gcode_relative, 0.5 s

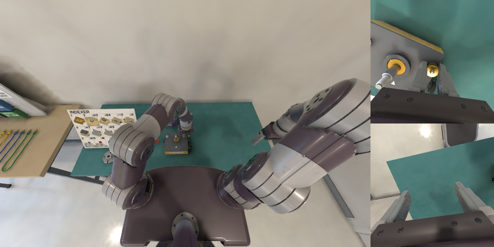R 267 -393 305, 0 0 -100, 0 100 0, 94. L 423 -6 80, 1 0 -100, 26 -97 0, 24. Base. Head 0 57. Camera 12 -2 866, 54 0 -84, 0 -100 0

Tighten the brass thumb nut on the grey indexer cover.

T2 G91 G1 X0.3 Y0.0 Z0.0 A-0.1 B0.1 C-0.1 S38.2
